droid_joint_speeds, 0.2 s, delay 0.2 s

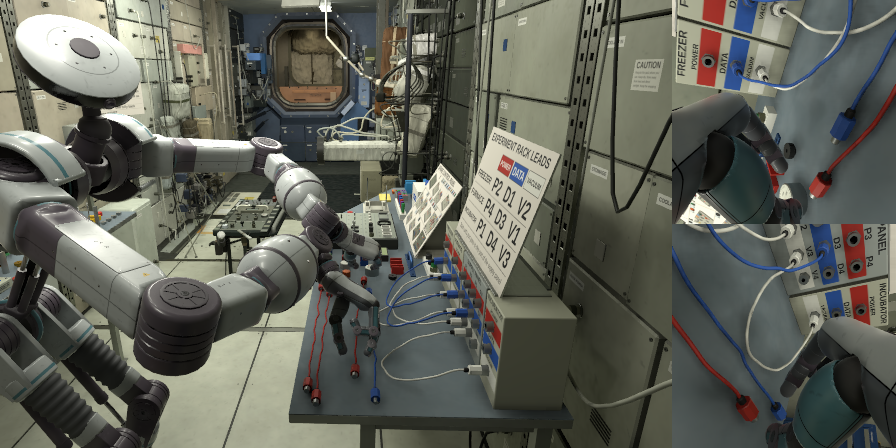R joints 99 33 -87 106 23 -108 55, 742 -160 66, -3 -65 -76, 100 -4 0, 19, tips 21 30 153, 23 85 155, 9 55 93. L joints 109 48 -100 109 27 -88 52, 766 291 65, 5 64 -77, -100 9 1, 19, tips 21 -31 153, 23 -85 155, 9 -55 93. Torso joints 424. Base. Camera 745 -1047 653, -5 95 -32, 100 5 -1

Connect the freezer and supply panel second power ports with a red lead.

[-0.04, -0.02, -0.11, -0.08, -0.04, 0.11, 0.09, 0.84, 0.000, 0.000, 0.000, 0.000, 0.000, 0.000, 0.000, 0.000, 0.000, -0.08, -0.04, -0.08, -0.08, -0.09, 0.08, 0.09, 0.84, 0.000, 0.000, 0.000, 0.000, 0.000, 0.000, 0.000, 0.000, 0.000, 0.002, 0.000, 0.000, 0.00]
